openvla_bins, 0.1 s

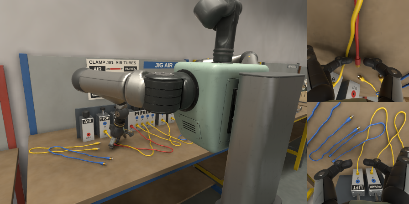R 269 56 1242, -8 95 30, -82 11 -56, 24, tips 0 -22 129, 23 101 130, 0 20 131, -23 101 131. L -234 262 1068, -26 88 40, -28 33 -90, 24, tips 0 21 128, 23 -103 129, 0 -20 130, -23 -102 129. Base. Camera 527, 4 -97 -25

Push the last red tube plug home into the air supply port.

128 128 128 128 128 128 48 128 128 128 128 128 128 128 128 128 128 128 128 128 128 128 128 128 128 49 128 128 128 128 128 128 128 128 128 128 128 128 128 128 128
